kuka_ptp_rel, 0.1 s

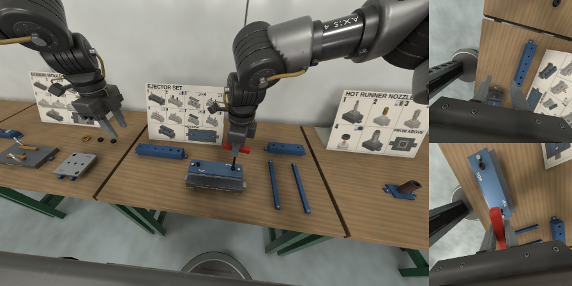R joints 123 5 -106 107 -68 28 -66, 446 -36 226, -1 -1 -100, 98 -20 -1, 18. L joints 142 43 -129 115 -76 33 60, 452 345 284, 0 0 -100, 100 -6 0, 40. Torso joints 733. Base. Camera 130 7 580, 69 6 -72, 9 -100 0

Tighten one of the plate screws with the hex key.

R: PTP_REL {A1 -0.10, A2 0.29, A3 0.27, A4 0.21, A5 -0.12, A6 -0.24, A7 1.76}
R: GRIP(0.0)
